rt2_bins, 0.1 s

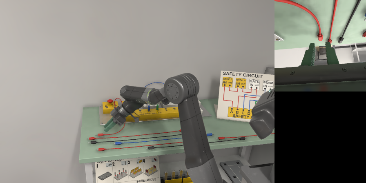R 550 370 888, 2 71 -71, -100 2 0, 23. Base. Camera -498 411 1575, 89 -17 -41, -18 -98 2

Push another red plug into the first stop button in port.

0 129 133 122 128 128 126 203 128 128 128
